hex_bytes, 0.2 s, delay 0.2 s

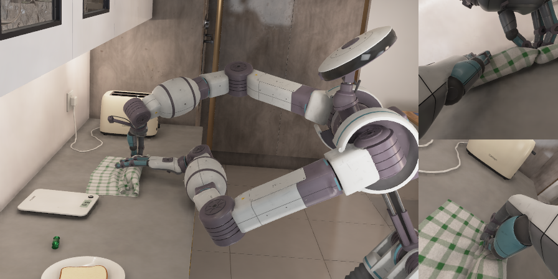R -249 701 2047, 0 100 0, 6 0 100, 0, tips 21 58 149, 32 68 154, 6 67 153. L -187 754 1906, -48 86 17, 88 47 10, 35, tips 72 -128 92, 37 -177 119, 7 -189 126. Camera 726, 2 28 96, 100 -7 0

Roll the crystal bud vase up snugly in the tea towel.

800800800800800800FFF8008008008008008008008008007FD7B8821800800800B4C800800800800800800800800800
